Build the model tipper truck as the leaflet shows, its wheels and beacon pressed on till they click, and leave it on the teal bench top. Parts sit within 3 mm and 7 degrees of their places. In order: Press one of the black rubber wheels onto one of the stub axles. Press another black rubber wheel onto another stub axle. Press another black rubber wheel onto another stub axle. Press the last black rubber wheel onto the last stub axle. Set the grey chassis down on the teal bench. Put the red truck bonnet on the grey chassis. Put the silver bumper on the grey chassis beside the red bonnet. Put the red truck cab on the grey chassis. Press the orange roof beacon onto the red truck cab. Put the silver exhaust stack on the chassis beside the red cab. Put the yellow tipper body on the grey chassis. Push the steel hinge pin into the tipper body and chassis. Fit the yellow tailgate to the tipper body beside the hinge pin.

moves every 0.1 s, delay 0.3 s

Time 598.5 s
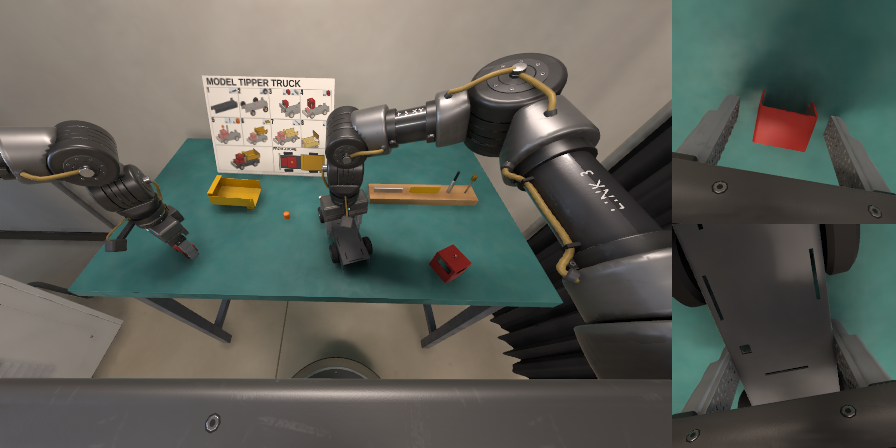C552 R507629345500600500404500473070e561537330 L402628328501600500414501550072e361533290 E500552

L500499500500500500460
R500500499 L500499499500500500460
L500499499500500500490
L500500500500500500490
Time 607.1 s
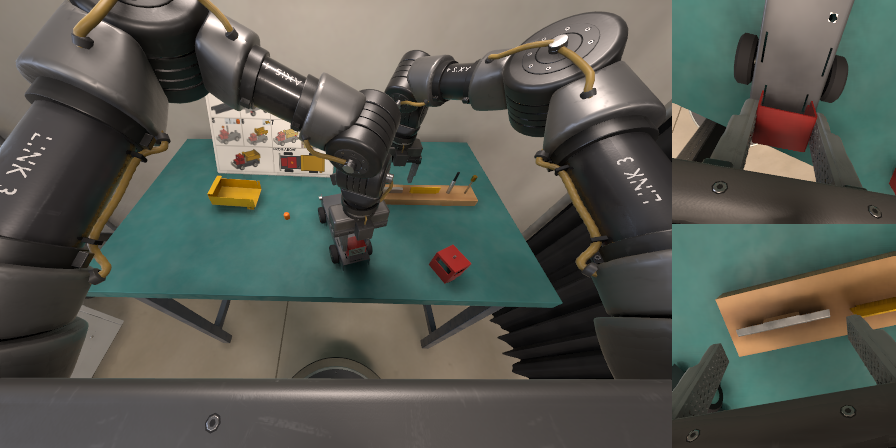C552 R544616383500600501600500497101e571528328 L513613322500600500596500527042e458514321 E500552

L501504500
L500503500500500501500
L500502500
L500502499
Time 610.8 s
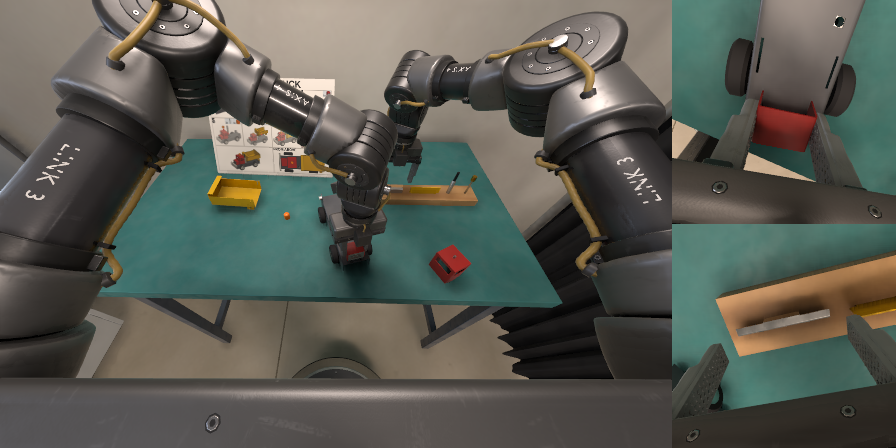C552 R544616383500600501600500497101e571528329 L513620323499600500596501527042e460519322 E500552

hold
hold
L500500500
hold
hold
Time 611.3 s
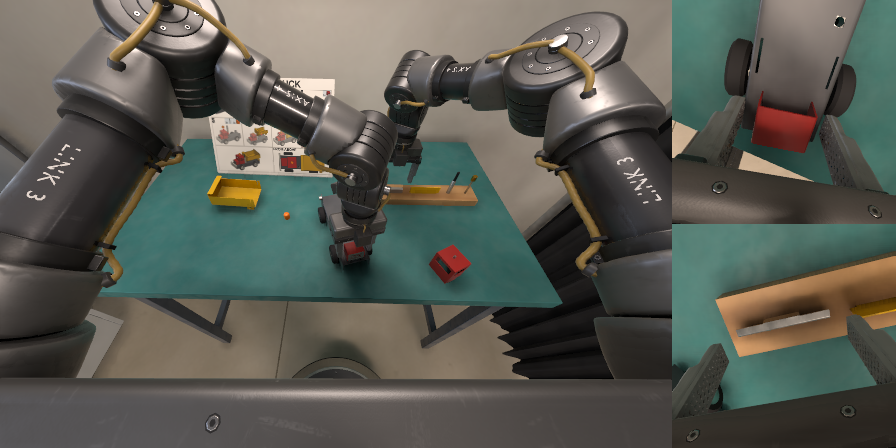C552 R544616383500600501600500497101e571528328 L513620323499600500596501527064e460519322 E500552

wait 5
R500502500 L500492500
R500504500 L500483500
R499505500499499500500 L499471500
R499504500 L498465500500499500500e493474490
R499505500 L492466506500493500500
R500505500 L485473512500487500500
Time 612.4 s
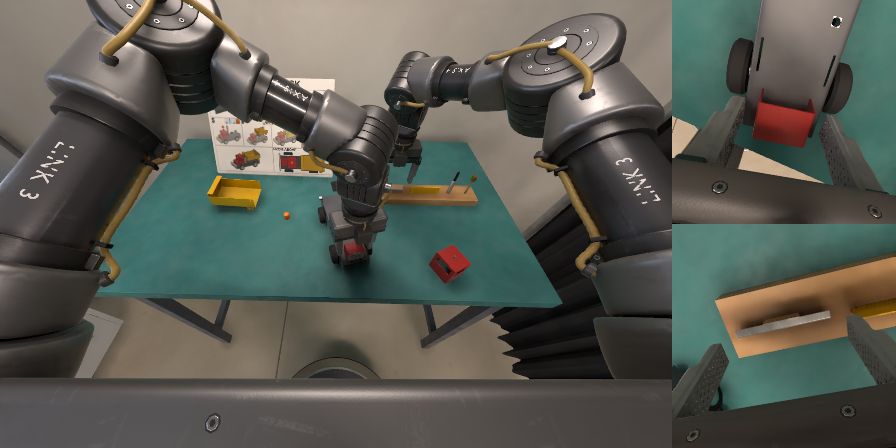C553 R544617383500600500600500497101e570529329 L513616323499600500596500527064e459515321 E500552

R500506500e502508502 L480487517499483500500
R499505501 L478498518499481500500
R499505501 L478504518500480500500
R500505500 L478504518500481500500
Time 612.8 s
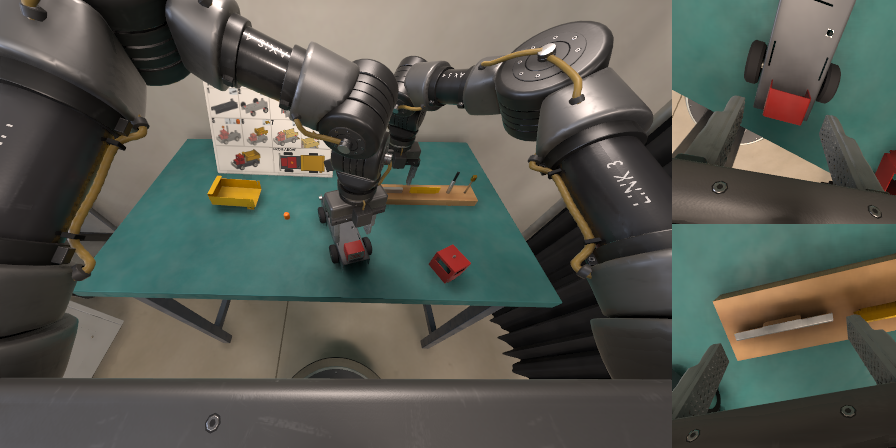C552 R544619384500600500600500498101e570531329 L509603326499600501592500538064e452508319 E500552

R500505499 L478503517500481500500
R500505499 L478504517500480500500
R500504500 L478505517500480500500
R500504500 L478505518500481500500
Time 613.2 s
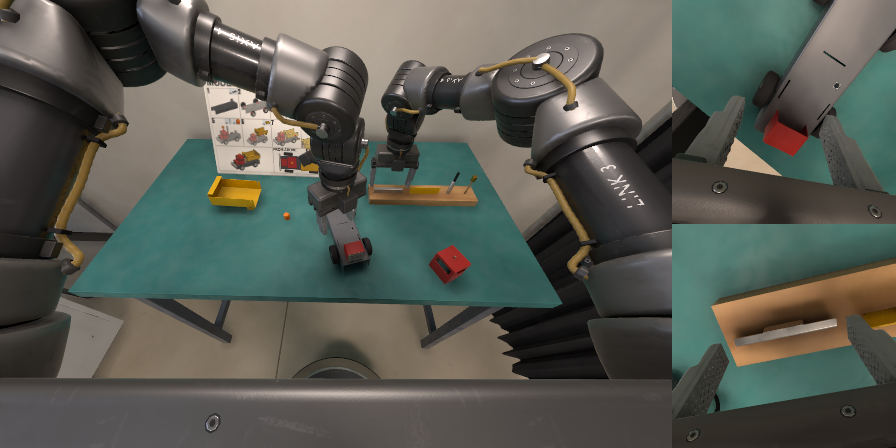C552 R544622384500600500600500498101e570533330 L501605333500600500579500561064e444511321 E500552

R500503500 L478504518500481500500e483504501
R500503500 L477503517500481500500
R500503500 L477503516500481500500
R500503500 L478503516500481500500
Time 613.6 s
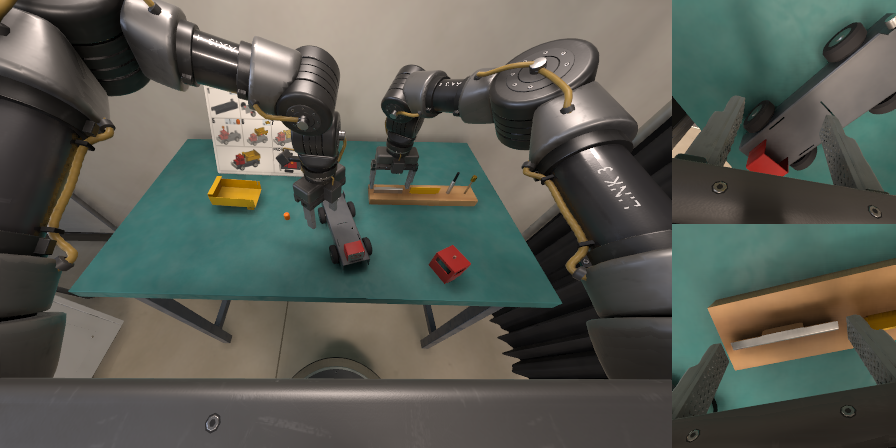C553 R544623384500600500600500498101e570534330 L492607340500600500560500580064e436514323 E500552

R500504500 L478504518500481500500
R500504500 L478503518500481500500
R500503499 L478503518500480500500
R500502499 L478503517500480500500
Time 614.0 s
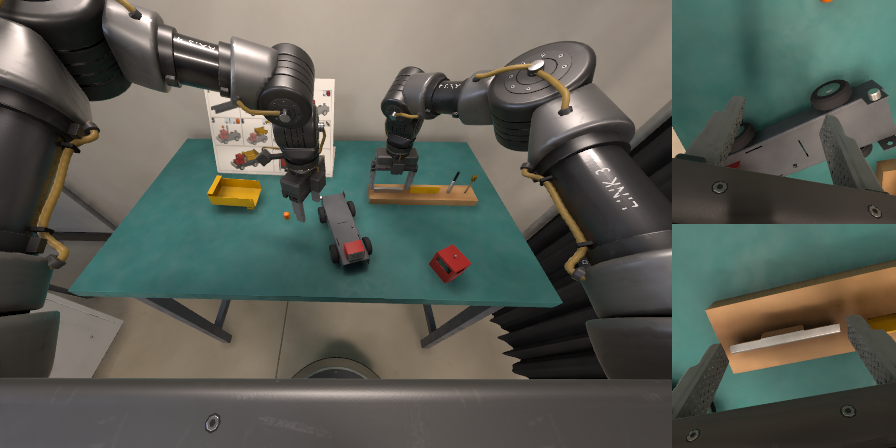C552 R544624384500600500600500498101e570535330 L483607347500600499537500593064e429515323 E500552

R500502500 L478504518500481500500
R500503500 L478505518500481500500
R500503500 L479508518500481500500
R500502500 L481512515500483501500
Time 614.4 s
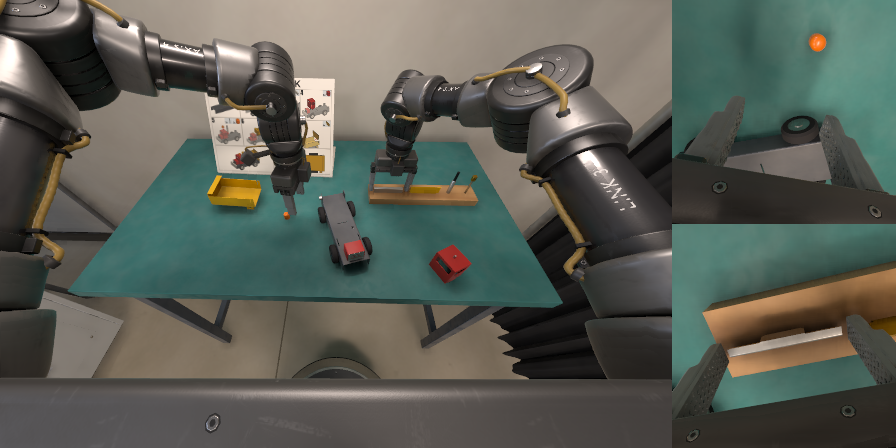C552 R544625384500600500600500498101e570536330 L474609354501600499510501599064e423519324 E500552

R500502500 L487517510501489501500e495510503
R500502500 L493521505501494500500
R500502500 L497521501
R500502500 L499517500
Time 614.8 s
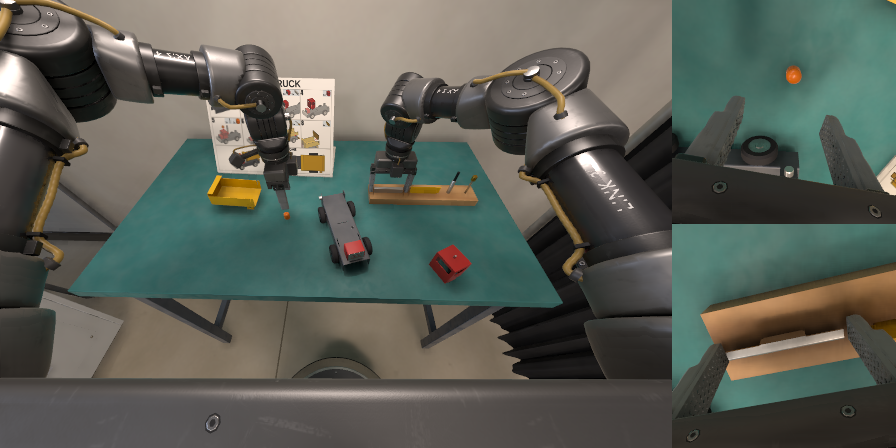C553 R544626384500600500600500498101e570536330 L466613360500600499486501599064e420523325 E500552

L500510500
hold
hold
hold
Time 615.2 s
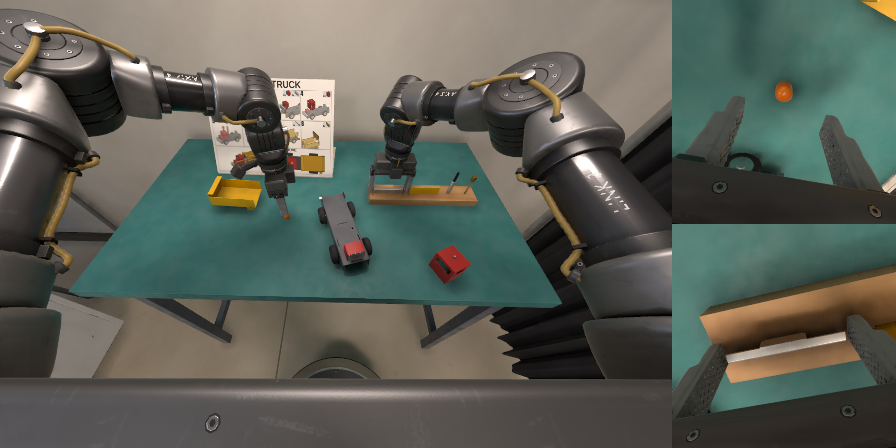C553 R544628384500600500600500498101e570537330 L465621361501600500483501599064e419528326 E500552

R500500499
R500500499500500500460
R500500500500500500460
R500500500500500500460
R500500500500500500460
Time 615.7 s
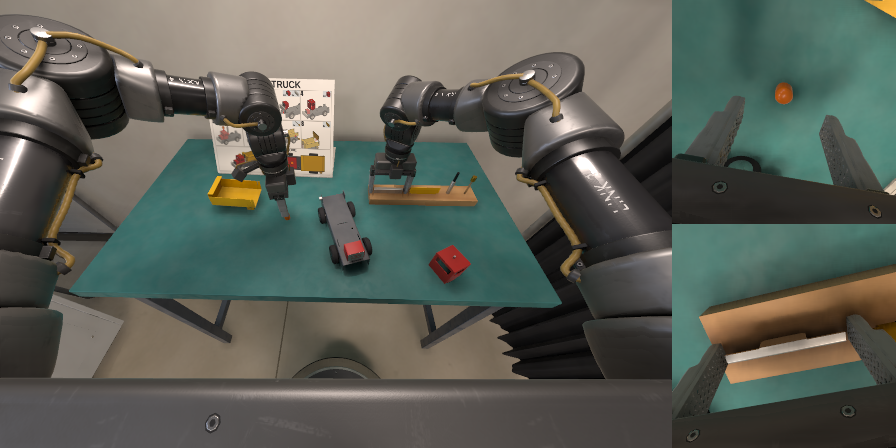C552 R544628384500600500600500498101e570537330 L465621361501600500483500599064e419528326 E500552

R500500500500500500490
R500500500500500500490
R500500500500500500490
hold
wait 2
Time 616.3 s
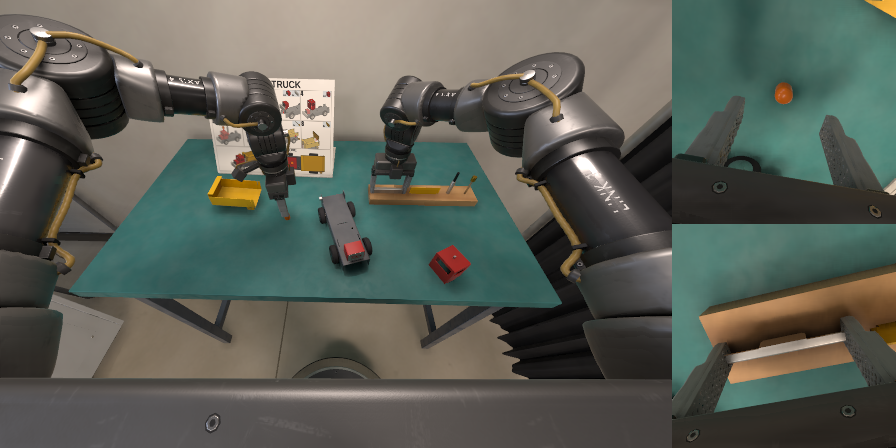C552 R544628384500600500600500498091e570537330 L465621361501600500483500599064e419528326 E500552

hold
R500498500
R500495500
R501493500
R501491500
R500489500
R500487500
R499485499
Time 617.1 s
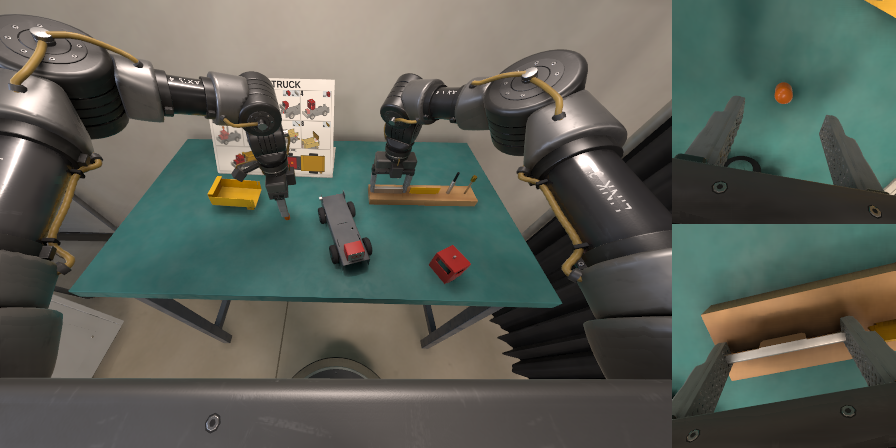C552 R544626384500600500600500498091e570536330 L465621361501600500483500599064e419528326 E500552

R499483499
R499478498
R498475495500499500500
R495474487500498500500
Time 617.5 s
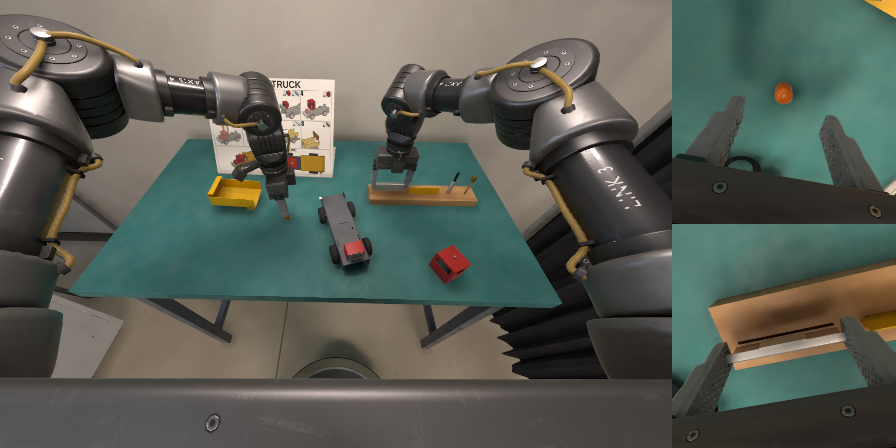C552 R544621384500600500600500498091e570532329 L465621361501600500483500599064e419528326 E500552

R491476476500497500500
R488482465500496500500
R485489457499494500500
R482495453499494500500
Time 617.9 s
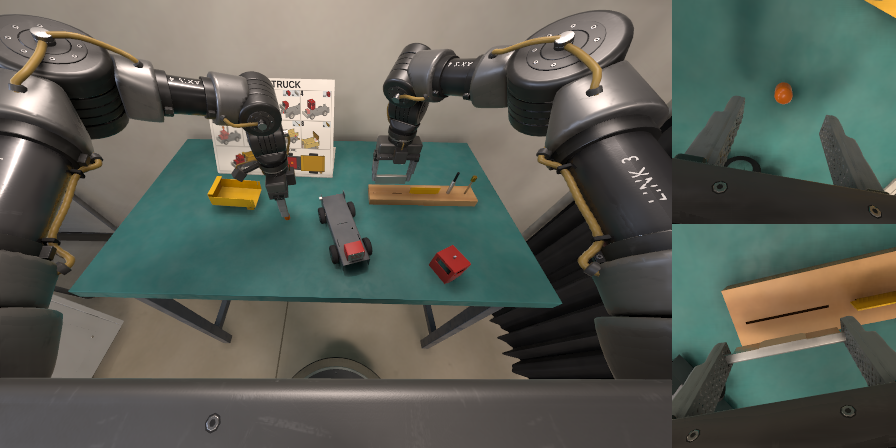C553 R542612380500600500600500500091e574524327 L465621361501600500483500599064e419528326 E500552

R480497452499494500500
R481498453499494500500
R481498453499494500500
R481498453499494500500
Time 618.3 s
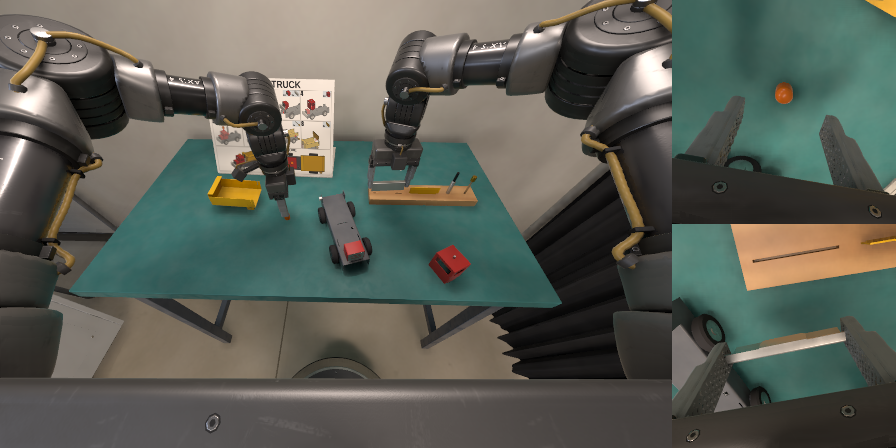C552 R536607364500600500600500507091e581519325 L465621361501600500483500599064e419528326 E500552

R480498454499494500500
R480499454500494500500e493494498
R480499455500494500500
R482498457499494500500
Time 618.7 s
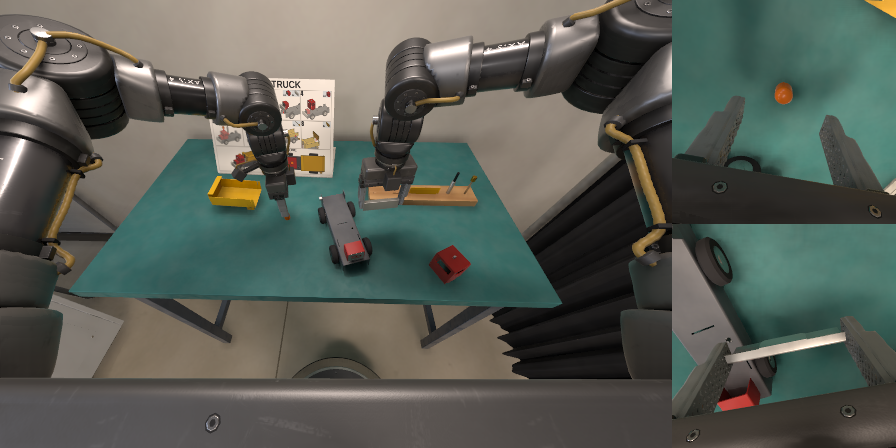C552 R529606345501600500599499516091e582517324 L465621361501600500483500599064e419528326 E500552

R483498460499495501500
R485501467499496500500
R487506474499497500500
R489510481499498500500
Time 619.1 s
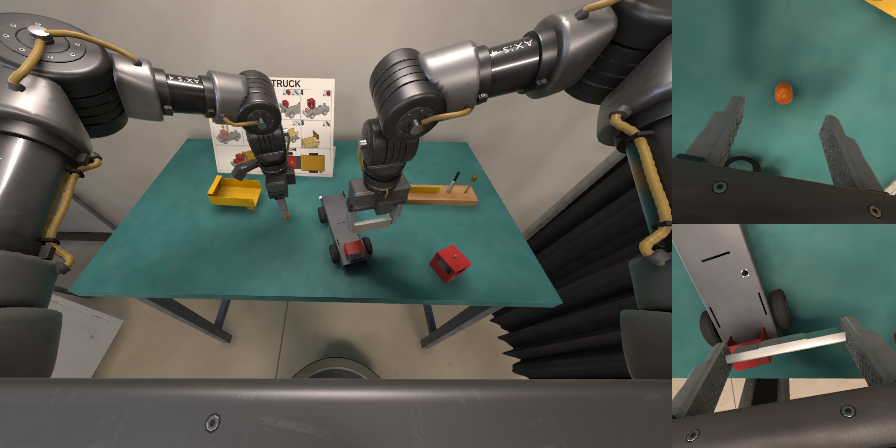C552 R521605328501600501597499524091e578515323 L465621361501600500483500599064e419528326 E500552

R491513488
R494514493500499500500
R496513496
R497511497
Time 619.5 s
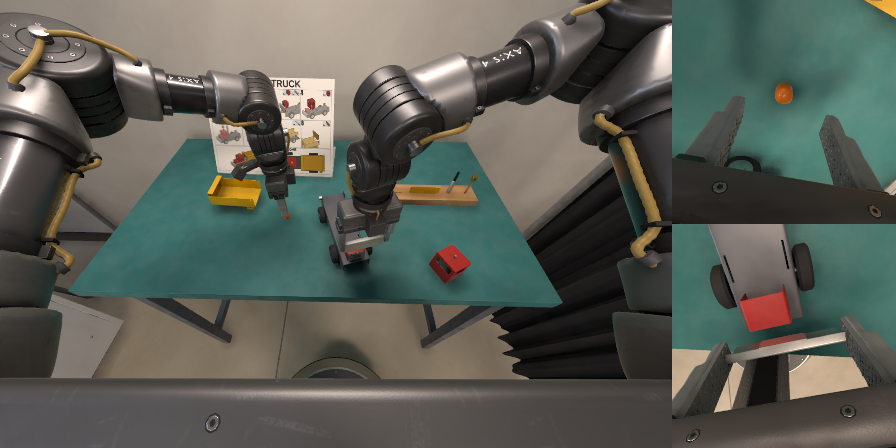C552 R517608318500600500596500527091e573517325 L465621361501600500483500599064e419528326 E500552

R498508498e496503501
R499505499
hold
hold
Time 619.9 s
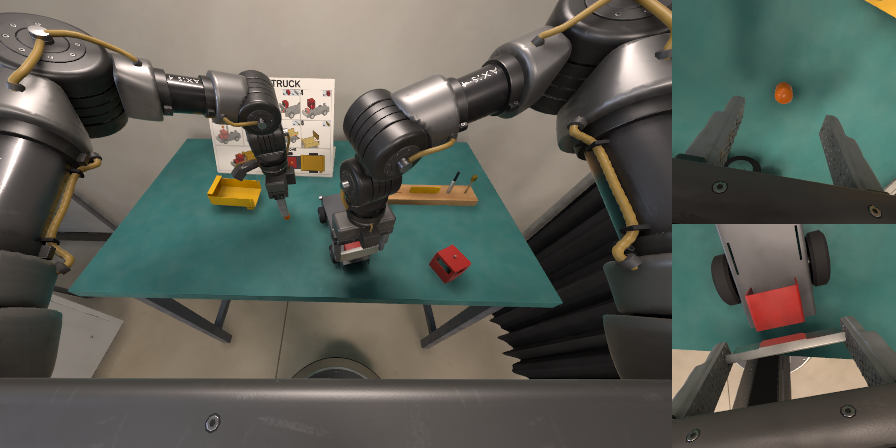C552 R515613316500600500596500528091e570520326 L465621361501600500483500599064e419528326 E500552

hold
R500502499501500501500
R500503499503501501500
R500505499503501501500
R500505500503500501500
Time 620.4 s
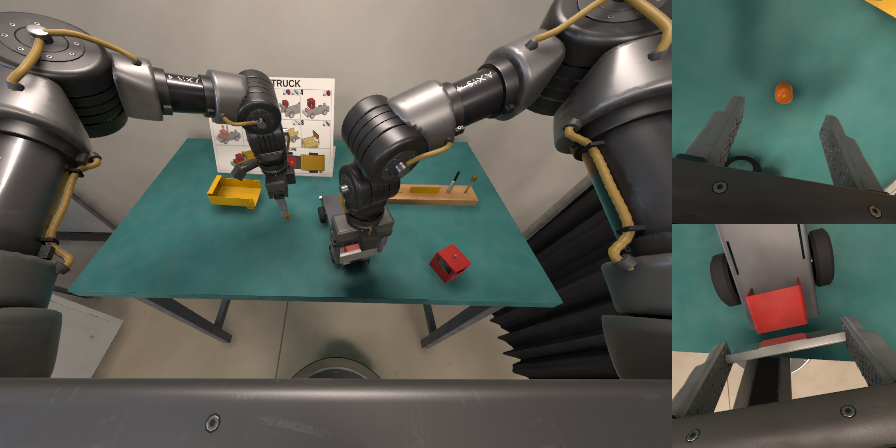C552 R515613316500600500596500528091e570520326 L465620361501600500483500599064e419527326 E500552

R500506500
R500506500
R500506500
R499506500
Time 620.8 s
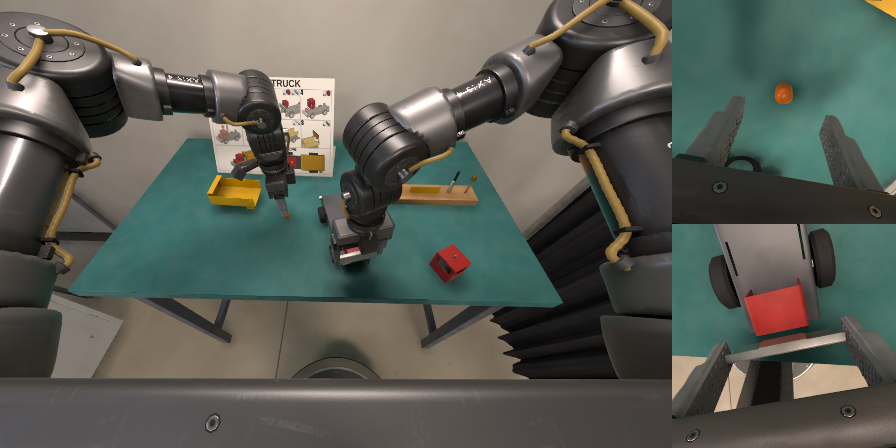C552 R515615316499600504596500527091e569521326 L465620361501600500483500599064e419527326 E500552

R499505500
R500504500
R500504500
R500504500
